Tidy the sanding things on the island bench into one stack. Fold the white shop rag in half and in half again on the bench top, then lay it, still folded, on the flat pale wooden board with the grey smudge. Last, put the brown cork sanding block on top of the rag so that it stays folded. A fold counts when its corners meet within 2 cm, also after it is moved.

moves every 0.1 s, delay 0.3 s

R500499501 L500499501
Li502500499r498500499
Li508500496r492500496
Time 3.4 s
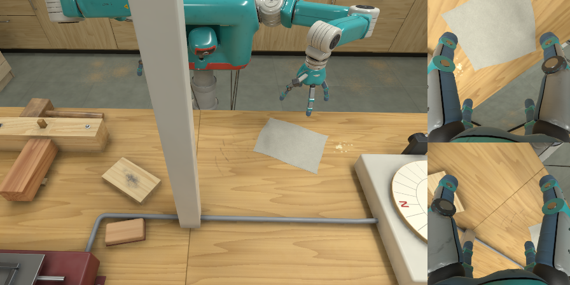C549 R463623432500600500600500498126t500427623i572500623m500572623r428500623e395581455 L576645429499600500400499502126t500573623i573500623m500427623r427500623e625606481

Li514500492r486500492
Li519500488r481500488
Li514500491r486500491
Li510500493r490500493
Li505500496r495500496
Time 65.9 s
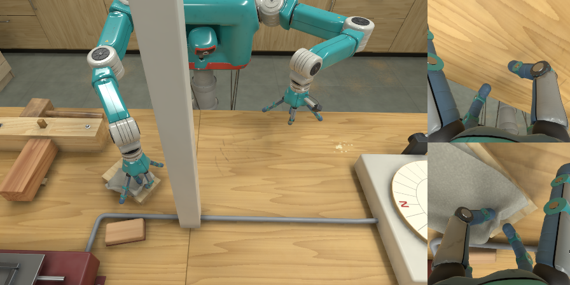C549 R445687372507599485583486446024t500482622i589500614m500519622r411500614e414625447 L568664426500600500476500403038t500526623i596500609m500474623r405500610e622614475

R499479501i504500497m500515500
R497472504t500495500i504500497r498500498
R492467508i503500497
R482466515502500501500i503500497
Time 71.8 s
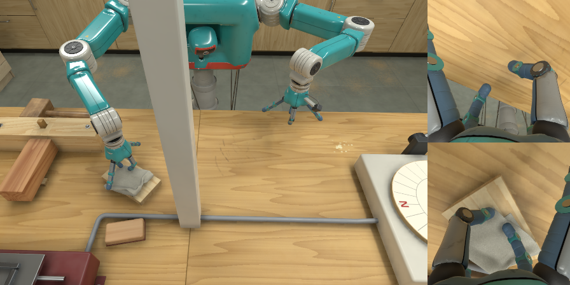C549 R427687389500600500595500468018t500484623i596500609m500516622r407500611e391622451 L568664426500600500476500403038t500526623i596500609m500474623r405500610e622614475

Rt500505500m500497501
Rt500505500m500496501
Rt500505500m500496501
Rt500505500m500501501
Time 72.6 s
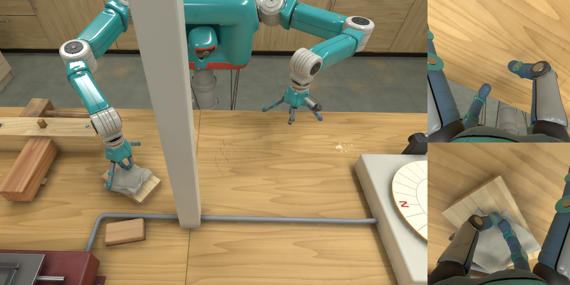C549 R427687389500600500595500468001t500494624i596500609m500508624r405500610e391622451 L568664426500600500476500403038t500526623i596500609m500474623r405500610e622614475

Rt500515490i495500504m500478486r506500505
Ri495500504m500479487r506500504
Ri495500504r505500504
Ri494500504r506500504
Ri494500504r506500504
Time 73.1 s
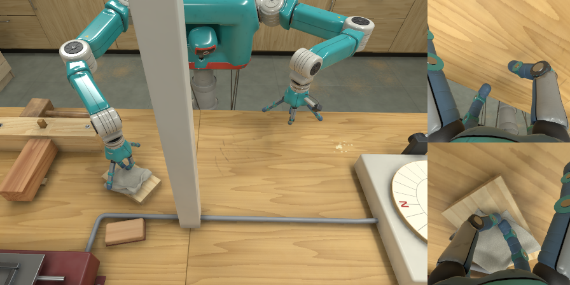C549 R427687389500600500595500468000t500495623i592500612m500508623r409500613e391622451 L568664426500600500476500403038t500526623i596500609m500474623r405500610e622614475

Ri494500504r503500502
Ri494500503r503500502
Ri494500503
R500498500500500500500i494500503r501500501
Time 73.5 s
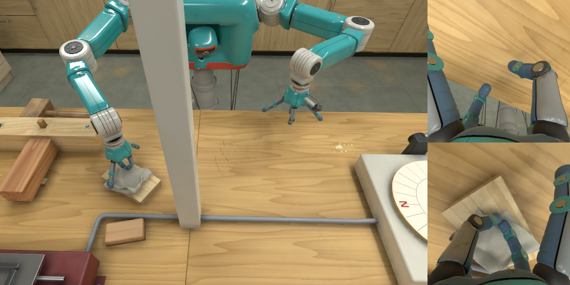C549 R427687389500600500595500468000t500495623i586500616m500508623r415500618e391622451 L568664426500600500476500403038t500526623i596500609m500474623r405500610e622614475

R500496501i495500502
R501493501r499500499
R502485500i498500501r498500499
R504478498
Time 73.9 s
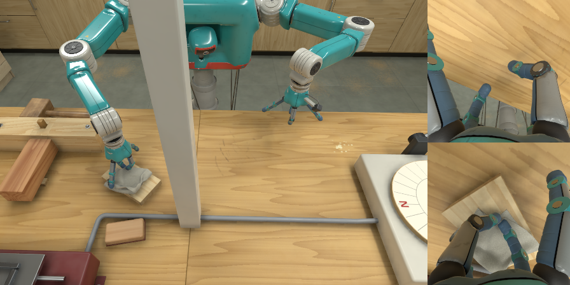C549 R427687389500600500595500468000t500495623i579500620m500508623r418500619e391622451 L568664426500600500476500403038t500526623i596500609m500474623r405500610e622614475

R507477496
R509479495
R508482495
R506485497
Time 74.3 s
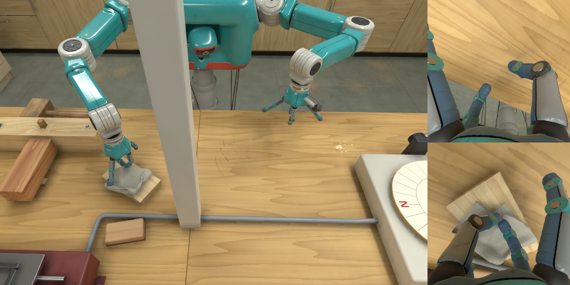C549 R427683389500600500595500468000t500495623i575500622m500508623r418500619e391620451 L568664426500600500476500403038t500526623i596500609m500474623r405500610e622614475

R504491499
hold
hold
hold
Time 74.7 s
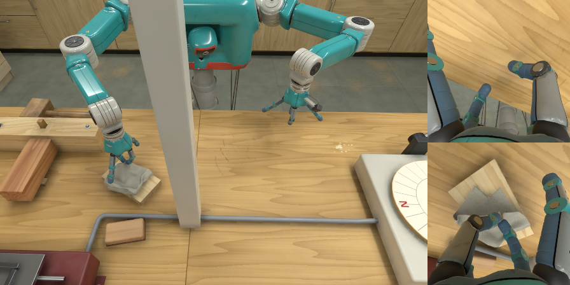C549 R431675386500600500595500468000t500495623i575500622m500508623r416500618e394616449 L568664426500600500476500403038t500526623i596500609m500474623r405500610e622614475

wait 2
R506495501500499500500
R513489500500497500500
R521483499500495500500
R527480499500493500500
R533481500500492500500
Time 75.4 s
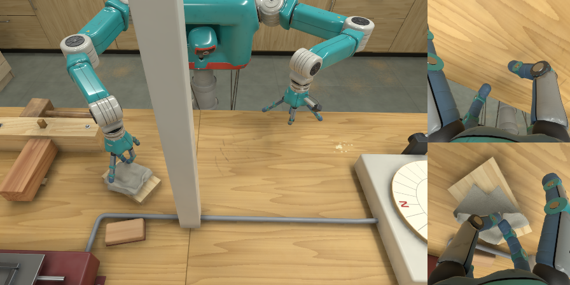C549 R432674386500600500595500469000t500495623i575500622m500508623r416500618e395616449 L568664426500600500476500403038t500526623i596500609m500474623r405500610e622614475

R537486502500492500500
R538496503500491500500
R538506504500490500500
R537513506500489500500e529504498
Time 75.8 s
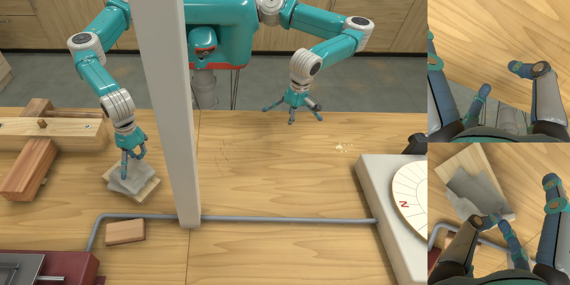C549 R443667385500600500598500478000t500495623i575500622m500508623r416500618e404613447 L568664426500600500476500403038t500526623i596500609m500474623r405500610e622614475

R536516507500489500500
R535515510500489500500
R534514514500489500500
R532511519499491500500
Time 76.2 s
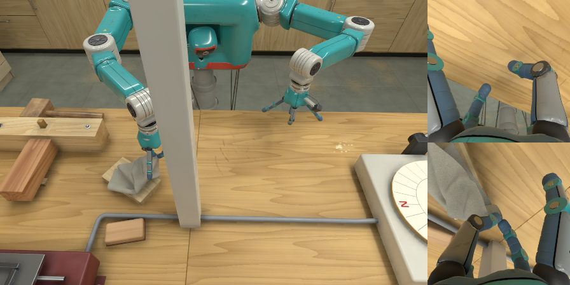C549 R459669387500600501600500492000t500495623i575500622m500508623r416500618e416613445 L568664426500600500476500403038t500526623i596500609m500474623r405500610e622614475

R530509525499492500500
R528508528500493499500
R527507529500493499500
R527506530500493500500
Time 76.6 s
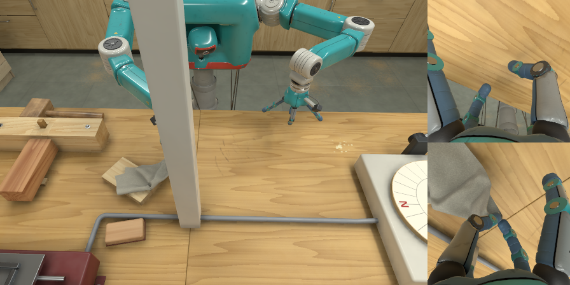C549 R472675391499600501600500506000t500495623i575500622m500508623r416500618e425617446 L568664426500600500476500403038t500526623i596500609m500474623r405500610e622614475

R527505530500493500500e508501501
R527506530501493500500
R526506530500493500500
R526509530500495500500
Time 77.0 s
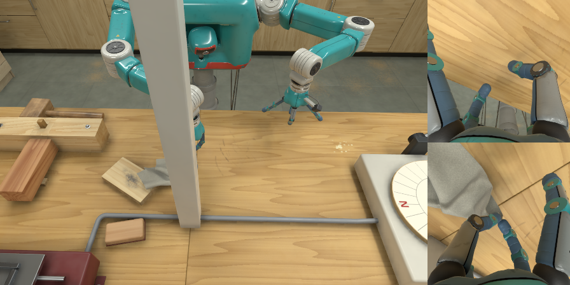C549 R486679404500600500598500518000t500495623i575500622m500508623r416500618e427619446 L568664426500600500476500403038t500526623i596500609m500474623r405500610e622614475

R526510529
R527511529
R526511528
R524511527500499500500
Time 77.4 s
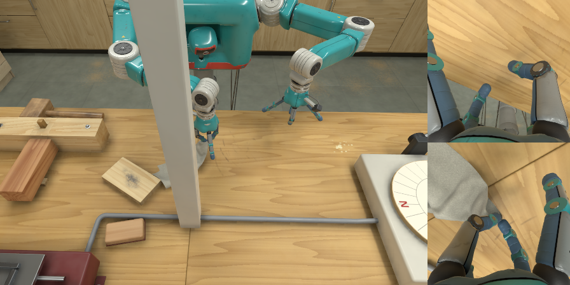C549 R497683417500600500596500528000t500495623i575500622m500508623r416500618e432621447 L568664426500600500476500403038t500526623i596500609m500474623r405500610e622614475

R521510524
R517508519
R513506514
R507503508
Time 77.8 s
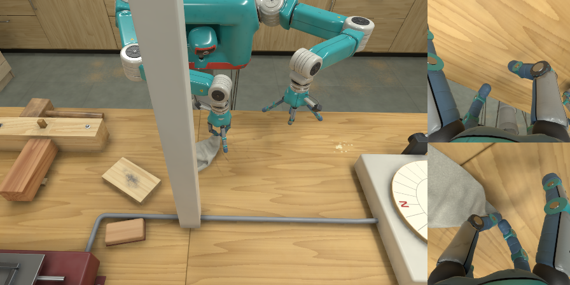C549 R507687427500600500596500528000t500495623i575500622m500508623r416500618e440625449 L568664426500600500476500403038t500526623i596500609m500474623r405500610e622614475

hold
hold
R500498501
R500497501
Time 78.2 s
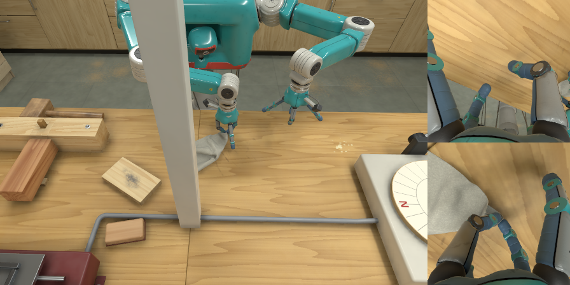C549 R514691434500600500596500529000t500495623i575500622m500508623r416500618e444627451 L568664426500600500476500403038t500526623i596500609m500474623r405500610e622614475

R498490500
R496481498
R494472497e493481494
R492465496e489478494
R491459495
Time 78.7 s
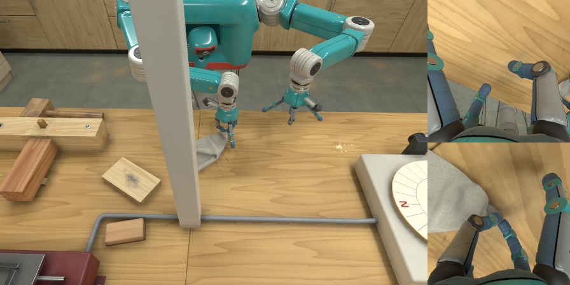C549 R514689434500600501596500529000t500495623i575500622m500508623r416500618e444626451 L568664426500600500476500403038t500526623i596500609m500474623r405500610e622614475

R491456495
R491455495
R493454497
R495453498
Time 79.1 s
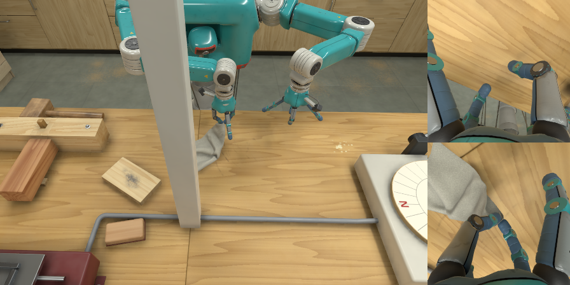C549 R510674432500600500596500529000t500495623i575500622m500508623r416500618e440618448 L568664426500600500476500403038t500526623i596500609m500474623r405500610e622614475

R496453499
R497453500
R498453500e502473503
R499453500e503471505
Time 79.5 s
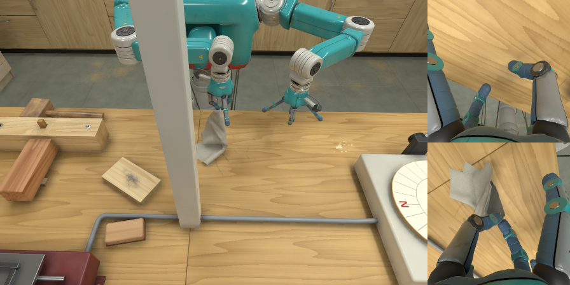C549 R507654430500600500596500529000t500495623i575500622m500508623r416500618e437608447 L568664426500600500476500403038t500526623i596500609m500474623r405500610e622614475

R499453501
R499453502e504469508
R499454501e505467510
R499459501e504470511
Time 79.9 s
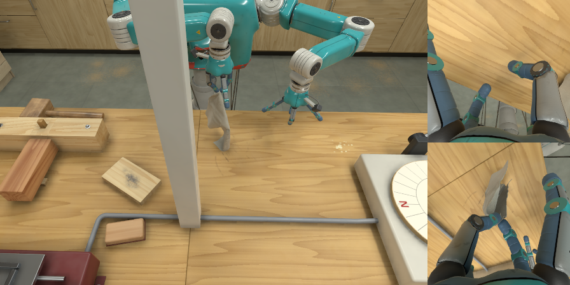C549 R507635430500600500596500529000t500495623i575500622m500508623r416500618e438596449 L568664426500600500476500403038t500526623i596500609m500474623r405500610e622614475

R499466501e504473511
R499474501e503480509
R500480501e503488507
R500489501
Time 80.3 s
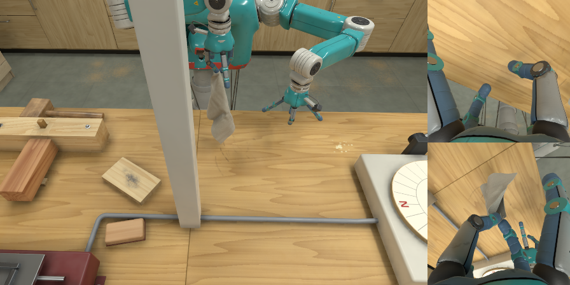C549 R506617430500600501596500529000t500495623i575500622m500508623r416500618e440583453 L568664426500600500476500403038t500526623i596500609m500474623r405500610e622614475

hold
hold
hold
hold
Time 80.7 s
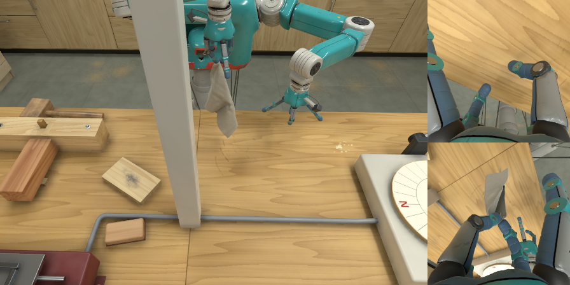C549 R506610430500600501596500529000t500495623i575500622m500508623r416500618e441577455 L568664426500600500476500403038t500526623i596500609m500474623r405500610e622614475

hold
hold
hold
hold
